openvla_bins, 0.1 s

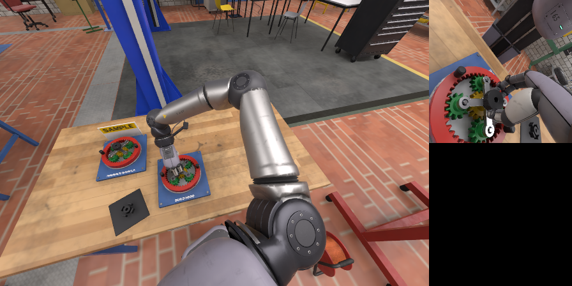R -141 98 564, 0 58 81, 31 77 -55, 23, tips 7 20 104, 21 57 105, 5 55 105, -9 36 47. Base. Head -35 54. Camera 589, 0 -59 -81

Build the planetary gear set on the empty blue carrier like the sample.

128 128 128 128 135 140 26 128 128 128 128 129 127 128 129 128 128 128 128 128 128 128 128 128
